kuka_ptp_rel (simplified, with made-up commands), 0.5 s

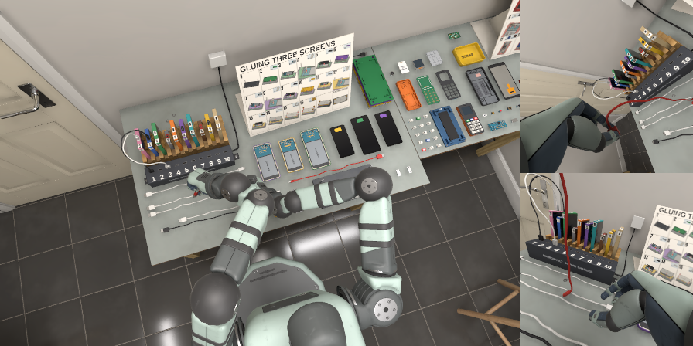R joints 111 18 51 115 26 37 14, 496 31 83, 7 58 -81, 99 -12 0, 13, tips 13 21 105, 13 58 105, 5 37 62, -8 34 55. L joints 157 -9 36 96 69 -35 2, 482 155 312, -19 36 -91, -88 -47 0, 0, tips 13 -33 104, 14 -47 105, 6 -38 53, -8 -36 47. Torso joints 695. Base. Camera 243 69 1253, 25 -9 -96, -28 -96 2

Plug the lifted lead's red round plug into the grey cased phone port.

R: PTP_REL {A1 -3.57, A2 -6.06, A3 -0.39, A4 -10.97, A5 -5.10, A6 -7.05, A7 -7.43}
R: GRIP(12.5)
